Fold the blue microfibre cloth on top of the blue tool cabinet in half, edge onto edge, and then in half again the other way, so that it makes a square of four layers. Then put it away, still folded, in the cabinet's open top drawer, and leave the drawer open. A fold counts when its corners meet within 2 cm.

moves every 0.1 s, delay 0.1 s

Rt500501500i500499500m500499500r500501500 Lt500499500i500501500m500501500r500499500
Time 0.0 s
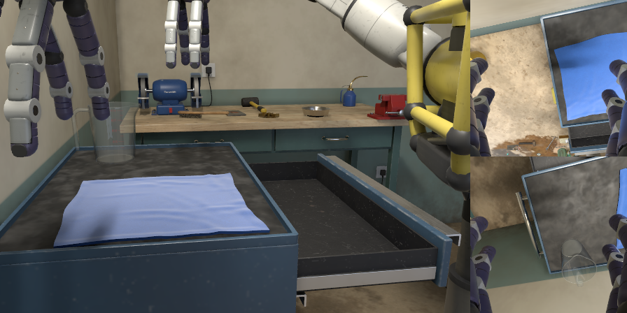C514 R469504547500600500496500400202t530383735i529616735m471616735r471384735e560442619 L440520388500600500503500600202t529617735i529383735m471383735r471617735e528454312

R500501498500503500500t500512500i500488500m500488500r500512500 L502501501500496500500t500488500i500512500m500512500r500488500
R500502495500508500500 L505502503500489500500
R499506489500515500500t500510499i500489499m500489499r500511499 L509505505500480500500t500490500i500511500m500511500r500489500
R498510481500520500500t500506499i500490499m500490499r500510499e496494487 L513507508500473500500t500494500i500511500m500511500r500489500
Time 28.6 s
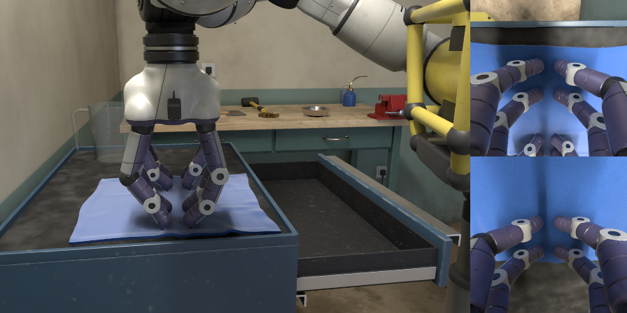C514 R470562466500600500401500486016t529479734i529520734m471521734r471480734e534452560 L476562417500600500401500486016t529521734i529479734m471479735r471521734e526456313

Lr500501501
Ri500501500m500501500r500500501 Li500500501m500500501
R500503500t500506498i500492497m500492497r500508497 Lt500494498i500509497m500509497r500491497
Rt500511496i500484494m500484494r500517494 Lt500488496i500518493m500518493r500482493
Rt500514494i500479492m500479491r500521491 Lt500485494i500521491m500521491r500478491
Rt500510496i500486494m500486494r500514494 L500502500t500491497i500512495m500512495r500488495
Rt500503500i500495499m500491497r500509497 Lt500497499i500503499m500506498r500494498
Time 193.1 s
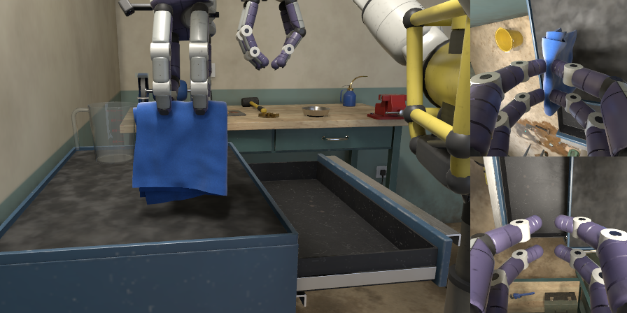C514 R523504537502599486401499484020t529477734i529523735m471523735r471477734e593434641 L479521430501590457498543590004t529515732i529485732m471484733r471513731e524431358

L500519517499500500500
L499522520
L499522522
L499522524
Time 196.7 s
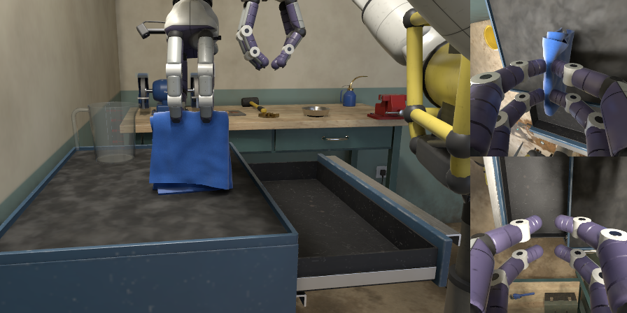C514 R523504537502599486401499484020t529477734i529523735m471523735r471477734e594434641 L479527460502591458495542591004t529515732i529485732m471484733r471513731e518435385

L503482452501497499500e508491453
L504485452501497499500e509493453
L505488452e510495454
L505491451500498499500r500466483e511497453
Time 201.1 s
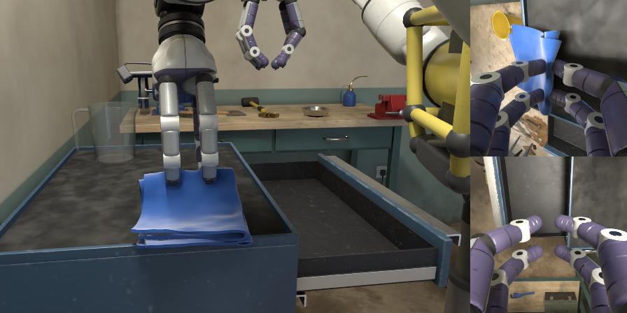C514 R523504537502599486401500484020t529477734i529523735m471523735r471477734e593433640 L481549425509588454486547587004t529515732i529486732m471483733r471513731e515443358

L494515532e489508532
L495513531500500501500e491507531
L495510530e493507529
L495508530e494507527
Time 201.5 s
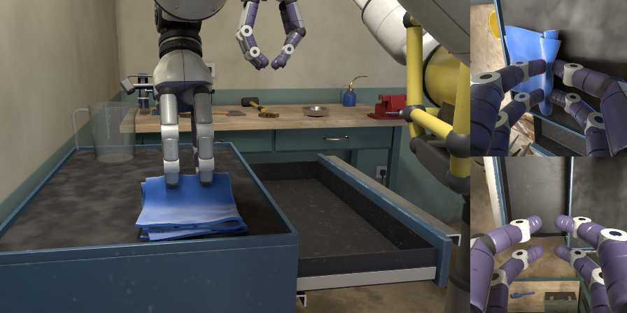C514 R523504537502599486401500484020t529477734i529523735m471523735r471477734e593433640 L479555438509588452486548586004t529515732i529486732m471483733r471513731e510447373

L495507527e495506523
L496505524e496505521
L497503521e498504518
L497502517e499503514
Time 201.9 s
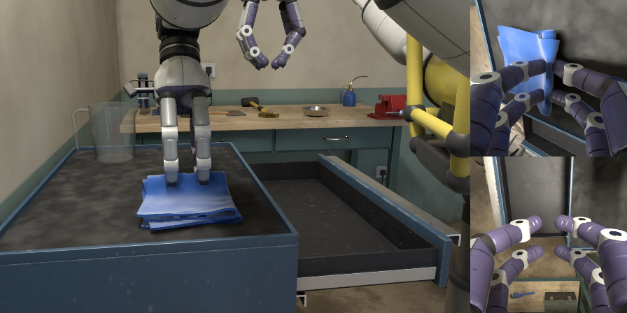C514 R523504537502599486401499484020t529477734i529523735m471523735r471477734e593433640 L477557449509588452486548586004t529515732i529486732m471483733r471513731e508449383

L498501510
L499500503
hold
hold
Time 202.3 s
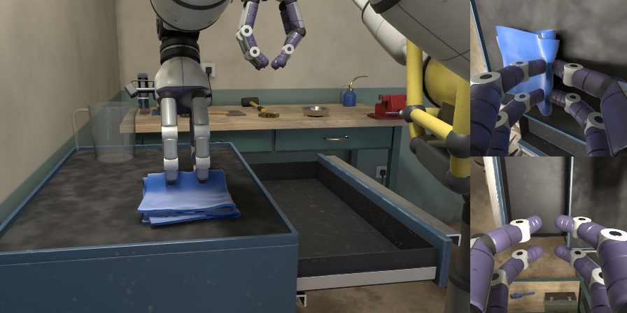C514 R523504537502599486401499484020t529477734i529523735m471523735r471477734e593434641 L476558452508588453486548587004t529515732i529486732m471483733r471513731e508450385

L500498500501500500500
L500488500504500501500
L500477500508500501500
L500470501511500502500
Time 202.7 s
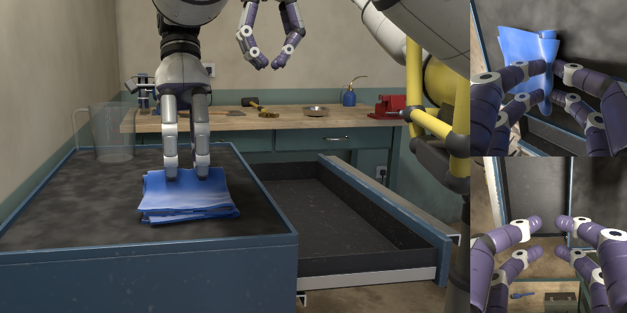C514 R522505537502599486401499484020t529477734i529523735m471523735r471477734e593434641 L476553452507590458486543589004t529515732i529486732m471483733r471513731e509447380

L500469503512500502500
L499469505512499501500e510488471
L498469509513499501500
L497470512514499502500
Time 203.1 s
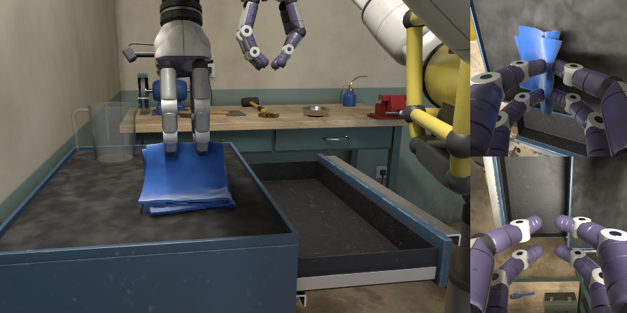C514 R523505537502599486401499484020t529477734i529523735m471523735r471477734e594434641 L476540455504597475485526595004t529516732i529486732m471484733r471513732e514442367

L497471515515500502500r500465482
L497473518516500502500i500535482
L496475521517499502500t501475488
L495478525517499502500e503503478
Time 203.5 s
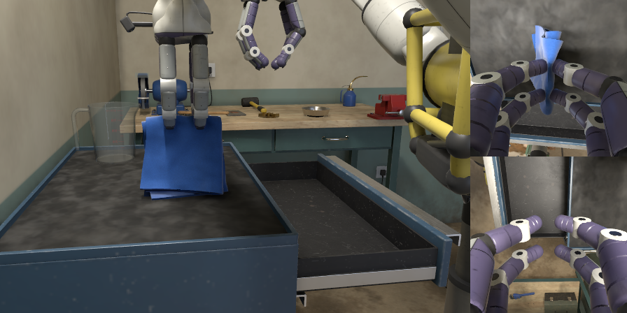C514 R523504537502599486401499484020t529477734i529523735m471523735r471477734e594434641 L475529464500600497484503599004t529516733i529487732m471484733r471514732e516442356

L495480529517500502500e501505481
L494484533518500502500r500464481e499508484
L494488536518500503500
L493494538518499503500i500534482m500537481
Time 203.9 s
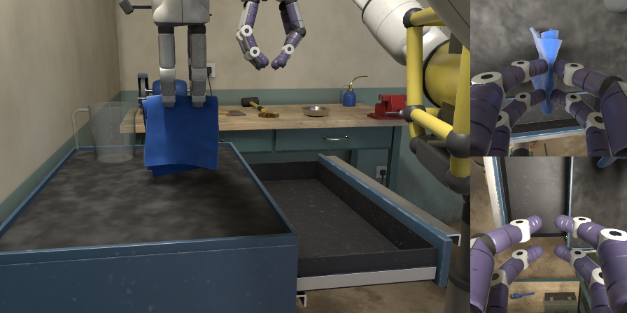C514 R523505537502599486401499484020t529477734i529523735m471523735r471477734e594434641 L472521479497598520485480597004t529517733i529488731m471485732r471515732e516444351

L493498540517499502500
L493504538515500502500
L494507532513500502500r500463480e492514495
L497511519512500502500e495514486
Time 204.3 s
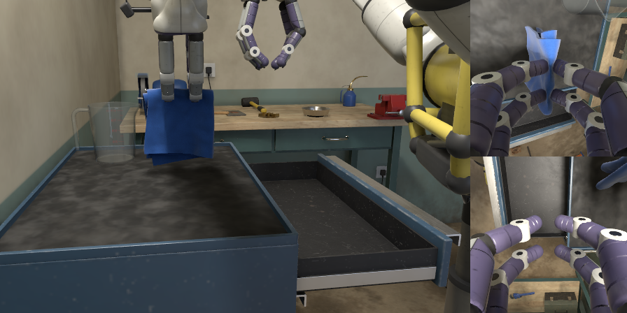C514 R522505537502599486401499484020t529477734i529523735m471523735r471477734e593433641 L469522495494592538485461591003t529517733i529488731m471486732r471515733e512450351

L500513505511500502500
L501518492508500501500
L502520484506500501500
L504519478r500462480
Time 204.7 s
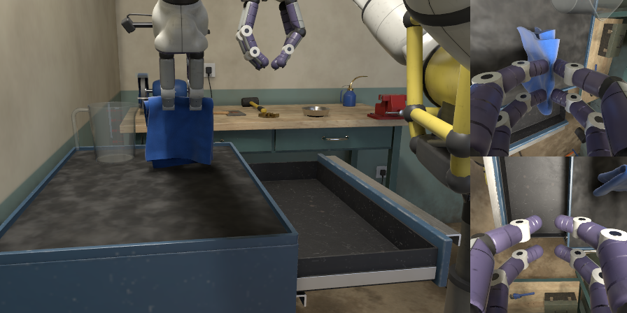C514 R522505537502599486401499484020t529477734i529523735m471523735r471477734e593433641 L469528494492588548486452587003t529517733i529488731m471486732r471515733e512455342

L505517473
L505513469t500473487
L505511468e510509470
L506510465e512508470
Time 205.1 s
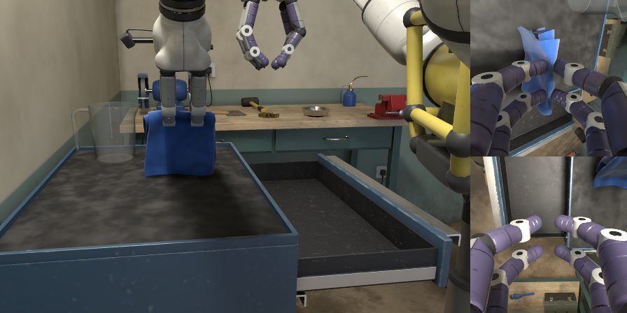C514 R522505537502599486401499484020t529477734i529523735m471523735r471477734e594434641 L471534482491587549487450586003t529517734i529488731m471486732r471515733e515460328

L506509465e513508470
L506509465e513509470
L505510465e513511471
L505512464e514512471
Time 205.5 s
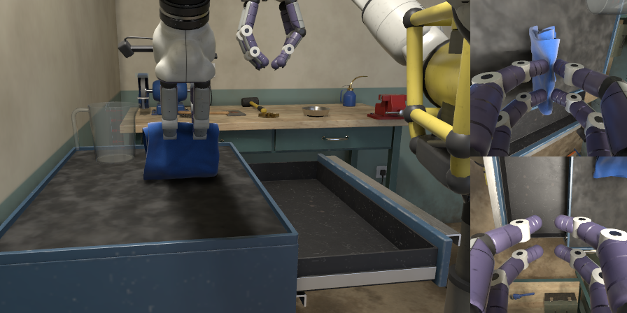C514 R523504537502599486401499484020t529477734i529523735m471523735r471477734e594434641 L474537467491586550487450585003t529517734i529488731m471486732r471515733e521464314

L506514464e515513471
L506515465e515514472
L506518465e515516473
L505520464e516517473
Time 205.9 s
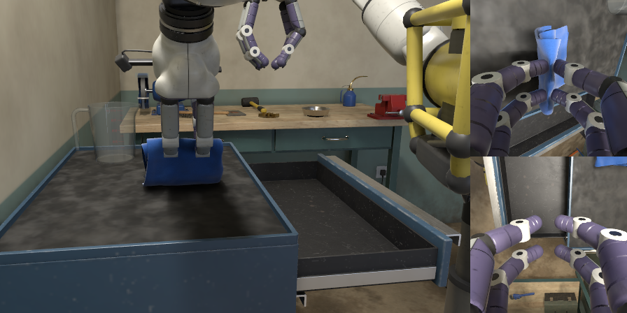C514 R523504537502599486401499484020t529477734i529523735m471523735r471477734e594434641 L477544452491587549487450586003t529517734i529488731m471486732r471515733e528471301

L505520465e517517474
L505519467e518516475
L505518469e517515478
L505517471
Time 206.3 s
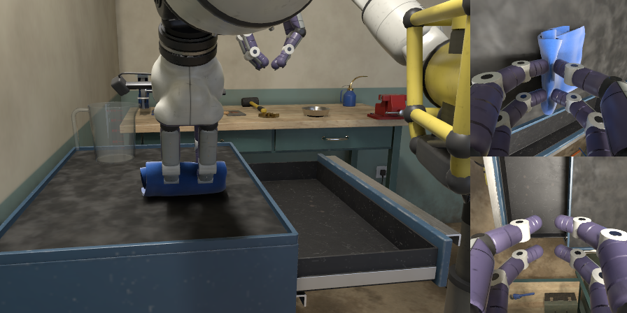C514 R523504537502599486401499484020t529477734i529523735m471523735r471477734e594434641 L479552438492586549487450585003t529517734i529488731m471486732r471515733e536478290

L505514474
L504511479
L502509484
L501505491
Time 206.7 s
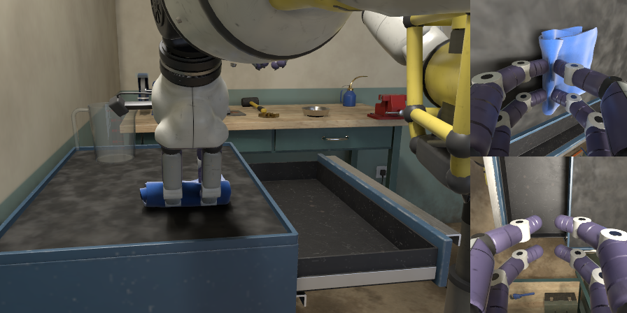C514 R523504537502599486401499484020t529477734i529523735m471523735r471477734e594434641 L480557428492587549487450586003t529517734i529488731m471486732r471515733e542484283

hold
hold
hold
hold
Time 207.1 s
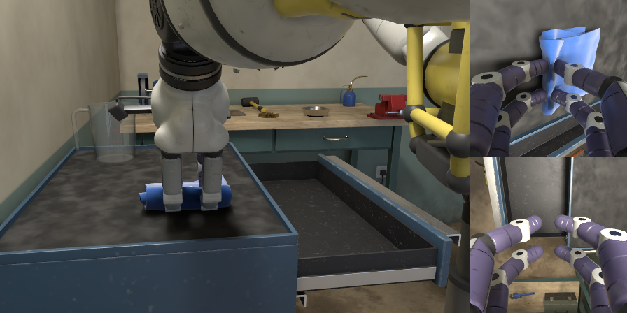C514 R523504537502599486401499484020t529477734i529523735m471523735r471477734e593434641 L481558428492587549487451586003t529517734i529488731m471486732r471515733e543484282

R494502494498506498500t500495500i500505500m500505500r500495500
R487505486495513497500
R479510478492519494500e488501492
R474513473490524493500e485502491
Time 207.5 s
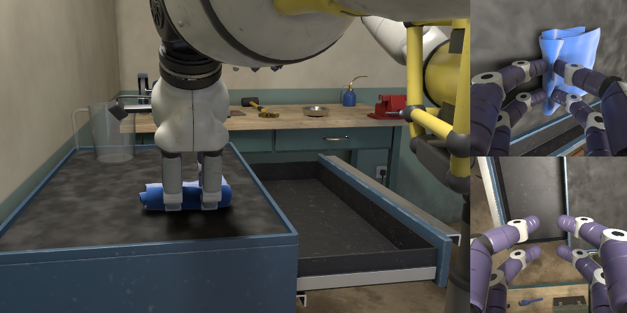C514 R518506531504598480400504500029t529472734i529527735m471527735r471473734e590433638 L481558428492587548487451586003t529517734i529488731m471486732r471515733e542484283

R471516469489527491500e481505491
R469519466488528490500e479507491
R467522465488528490500e474518496
R467524464487527489500e470527500
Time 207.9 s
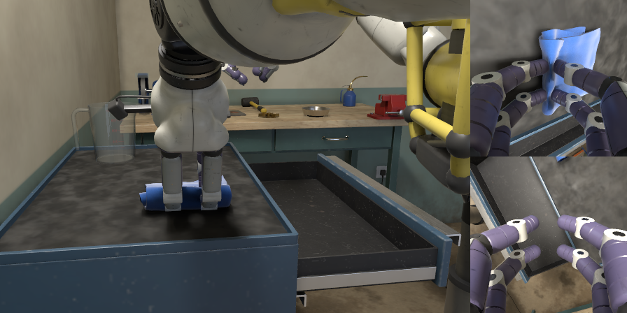C514 R505514516508593464410522538030t529472734i529528735m471528735r471472734e579437633 L481558428492587548487451586003t529517734i529488731m471486732r471515733e542484283

R468526466487526487500
R467528465487526486500
R467530464487525485500
R467532464487523485500e472527493
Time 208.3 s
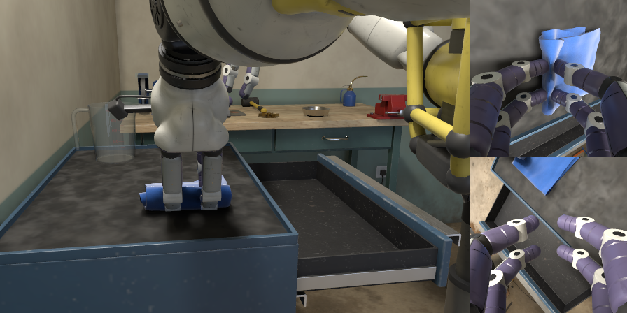C514 R492525500511584446437548561030t529472734i529528735m471528735r471472734e565447629 L480558428492587548487451586003t529517734i529488731m471486732r471515733e542484283

R467534466487521485500e472530493
R468535466487520485500e472534493
R471535469488517486500e473537494
R474533473489514488500e475540496
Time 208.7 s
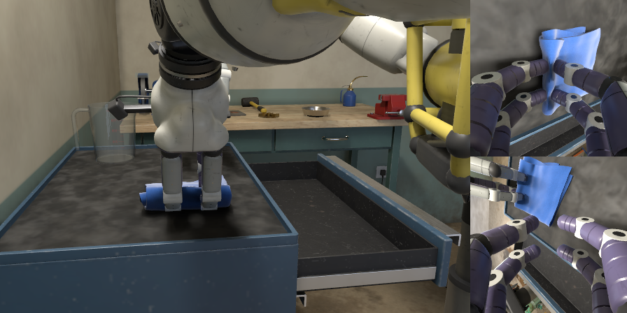C514 R479538485514571431468569565030t529472734i529528735m471528735r471472734e552459623 L480558428492587548486451586003t529517734i529488731m471486732r471515733e542484283

R477529476490511490500e478547501
R481527480491509491500e480555505
R485522484492507493500e485551506
R488517489494506495500e490543506
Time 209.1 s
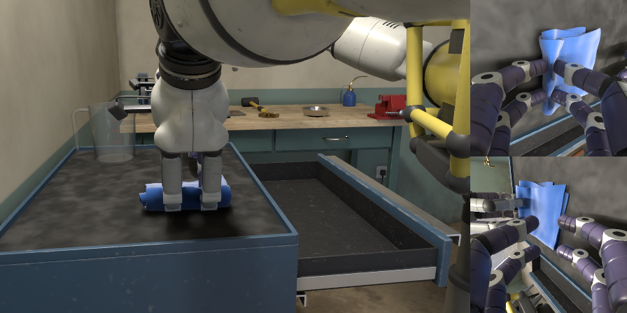C514 R471549476515561422487580559030t529472734i529528735m471528735r471472734e543479622 L480558428492587548487451586003t529517734i529488731m471486732r471515733e542484283

R493510494496504498500
hold
hold
R501500500
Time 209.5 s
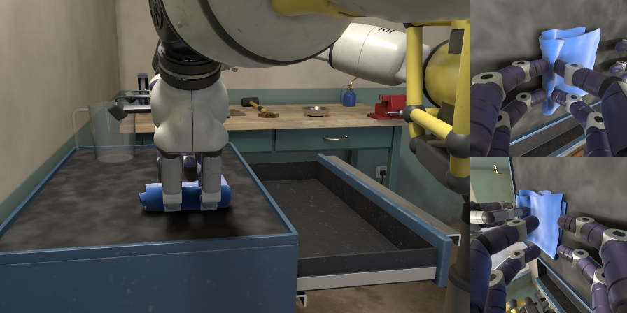C514 R469551474514558419491582557030t529472734i529528735m471528735r471472734e542486623 L481558428492587549487451586003t529517734i529488731m471486732r471515733e542484283

hold
hold
R502499489503500501500t500505500i500495500m500495500r500505500e495499492 L502500490
R503499477506500501500e491496483 L504499478
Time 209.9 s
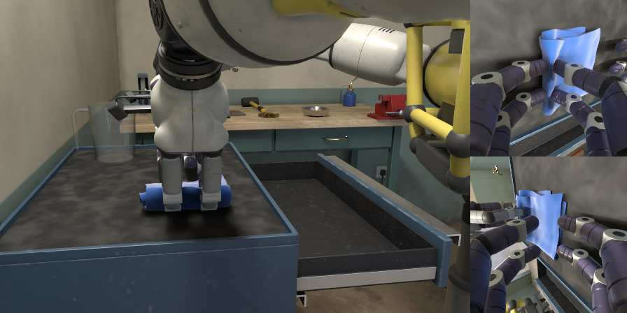C514 R469551473513559420490581558028t529473734i529527735m471527735r471473734e541486622 L481558426492587548486451586003t529517734i529488731m471486732r471515733e544484282

R505499464509500501500t500505500i500495500m500495500e487491473 L505499467
R506497459510500502500t500505500i500495500m500495500r500505500e484492467 L506500463
R506498457511500502500t500505500i500495500m500495500e483488460 L506499463
R506498457511500502500t500505500i500495500m500495500r500505500 L507499464500500499500
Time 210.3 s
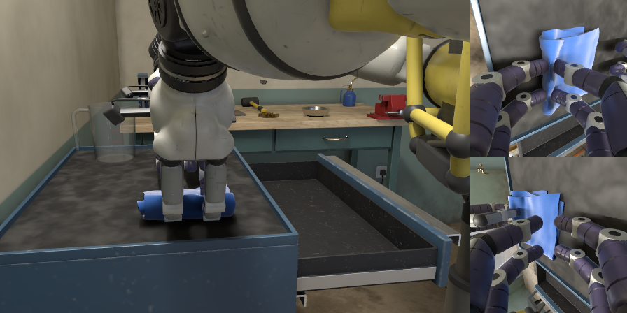C514 R471551458513569429489572568014t529481734i529520735m471520735r471479734e535483609 L483557412492587549487450586003t529517734i529488731m471486732r471515733e555490272

R506499457510500503500t500505500i500495500m500495500r500505500 L506499466
R505500460509501503500t500505500i500495500m500495500r500505500 L505499469
R505502465507501502500t500505500i500495500m500495500r500505500 L504499473
R504502467506501502500t500505500i500494500m500495500r500505500e496480461 L504499475
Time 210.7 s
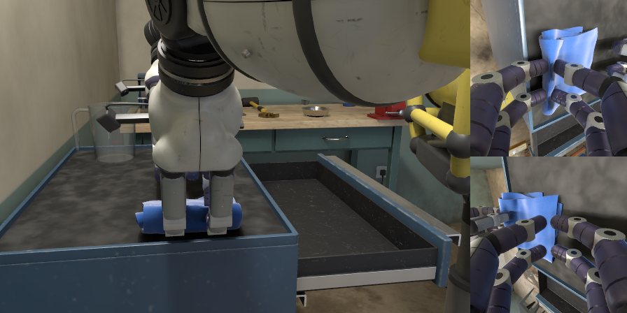C514 R473552441511578439488562577002t529487734i529514735m471515735r471485734e530474590 L485556399492586550486450585003t529517734i529488731m471486732r471515733e566497266

R504503470506500502500t500504500i500495500m500495500r500505500e497482463 L504499477e515504493
R504503473506500502500t500503500i500496500m500496500r500505500e498485466 L503498481
R503503478505500502500t500503498i500494497m500495498r500504498e499489471 L502498485
R502503482503501502500t500504498i500493497m500495498r500505498e500491477 L502500488
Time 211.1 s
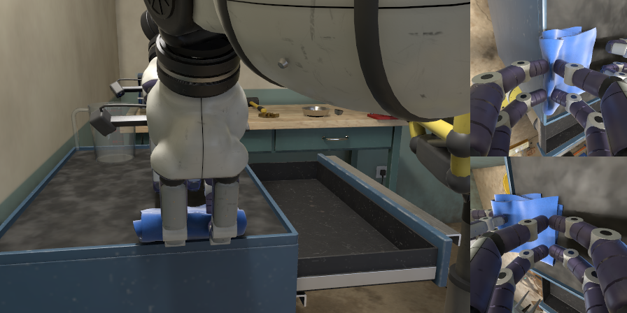C514 R475553430510583446486555582000t529489735i529512735m471511735r471489735e529468575 L487556390492587549486450586003t529517734i529488731m471486732r471515733e572499263

R501501489501501501500m500494498 L501499492
R501500496m500495498
L500500501
Ri500495498
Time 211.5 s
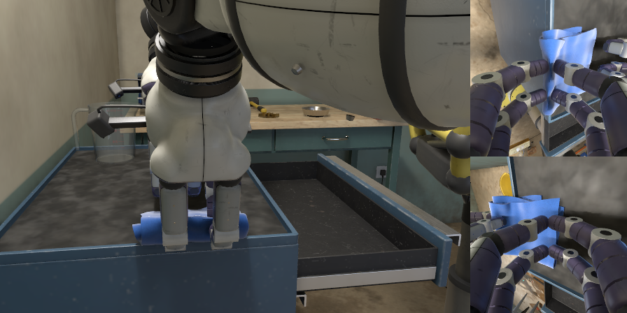C514 R475554427509584447487554583000t529489735i529511735m471510735r471488735e529467571 L487556388492587549486450586003t529517734i529488731m471486732r471515733e574500262

Rm500496498
Rr500504498
R499502498500501499500t500502499i500496498m500497498r500503498
R498505492501504497500t500498499i500501499m500501499r500499499
R498509488501505497500t500494500i500506500m500506500r500495500
